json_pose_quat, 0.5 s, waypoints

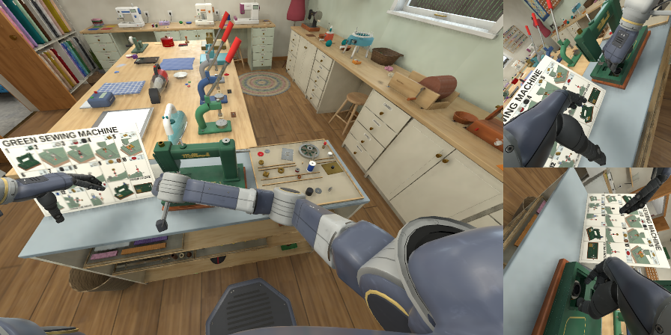R 493 200 78, 41 -19 -89, 40 91 0, 17, tips 15 24 124, 15 69 125, 7 44 74, -10 40 66, -21 39 59. L 448 436 174, 0 0 -100, -79 62 0, 96, tips 15 12 123, 21 -106 124, 4 -106 125, -13 -107 122, -28 -104 102. Base. Head -11 50. Camera 109 -12 623, 63 -13 -76, -20 -98 0
{"right": {"position": [0.493, 0.200, 0.078], "rotation": [0.227, 0.201, 0.952, -0.050], "gripper": 0.017, "thumb": [0.015, 0.024, 0.124], "index": [0.015, 0.069, 0.125], "middle": [0.007, 0.044, 0.074], "ring": [-0.010, 0.040, 0.066], "little": [-0.021, 0.039, 0.059]}, "left": {"position": [0.448, 0.436, 0.174], "rotation": [0.001, -0.438, 0.899, -0.001], "gripper": 0.096, "thumb": [0.015, 0.012, 0.123], "index": [0.021, -0.106, 0.124], "middle": [0.004, -0.106, 0.125], "ring": [-0.013, -0.107, 0.122], "little": [-0.028, -0.104, 0.102]}, "base": [0.000, 0.000, 0.000], "head": [-0.200, 0.869]}

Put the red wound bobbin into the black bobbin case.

{"right": {"position": [0.460, 0.149, 0.100], "gripper": 0.018, "thumb": [0.015, 0.023, 0.125], "index": [0.015, 0.070, 0.126], "middle": [0.006, 0.044, 0.074]}, "left": {"rotation": [0.001, -0.438, 0.899, 0.000]}}
